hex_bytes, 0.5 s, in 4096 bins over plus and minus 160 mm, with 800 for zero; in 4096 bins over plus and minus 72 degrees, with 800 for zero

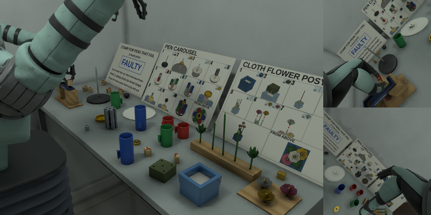R -103 98 948, 0 100 0, 79 0 61, 81, tips 13 -10 103, 18 89 104, 3 89 105. L -428 409 1290, -1 100 -1, -77 -1 -63, 7, tips 13 -25 104, 13 -51 105, 5 -38 53. Base. Camera 530, 0 39 92, 100 1 0

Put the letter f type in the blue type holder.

8008008008008008000008008008008008008008008008008137F9842800800800FFF800800800800800800800800800800800800
